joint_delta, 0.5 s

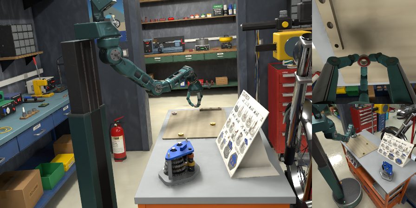R joints -55 43 67 9 -70 167, 400 491 77, 0 1 -100, -37 -93 -1, 28, tips 0 -22 151, 19 11 151, -20 12 151. Torso joints 725. Base. Camera 973 -1595 633, -37 90 -24, 93 36 -9

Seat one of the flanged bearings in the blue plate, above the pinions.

R623445650512400492485t500521489i475485484m526485484 B500500500
